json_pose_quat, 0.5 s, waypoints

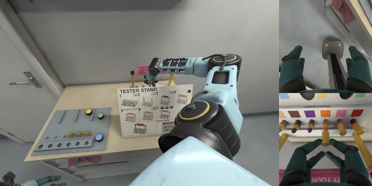R 456 -614 152, 35 -35 -87, 71 70 0, 15, tips 19 -15 131, 19 16 131, -19 7 128, -19 -10 129. L 383 149 119, 0 0 -100, 0 -100 0, 112, tips 19 66 131, 19 -66 131, -19 -66 131, -19 66 131. Base. Head -50 45. Camera 105 -65 666, 45 -55 -70, -77 -64 0
{"right": {"position": [0.456, -0.614, 0.152], "rotation": [0.240, 0.373, 0.891, -0.098], "gripper": 0.015, "thumb": [0.019, -0.015, 0.131], "index": [0.019, 0.016, 0.131], "middle": [-0.019, 0.007, 0.128], "ring": [-0.019, -0.010, 0.129]}, "left": {"position": [0.383, 0.149, 0.119], "rotation": [0.000, -1.000, 0.000, 0.001], "gripper": 0.112, "thumb": [0.019, 0.066, 0.131], "index": [0.019, -0.066, 0.131], "middle": [-0.019, -0.066, 0.131], "ring": [-0.019, 0.066, 0.131]}, "base": [0.000, 0.000, 0.000], "head": [-0.880, 0.778]}

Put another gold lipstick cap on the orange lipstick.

{"right": {"position": [0.457, -0.612, 0.150], "rotation": [0.238, 0.370, 0.893, -0.097], "gripper": 0.001, "thumb": [0.019, -0.010, 0.130], "index": [0.019, 0.009, 0.129], "middle": [-0.019, 0.008, 0.128], "ring": [-0.019, -0.009, 0.129]}}
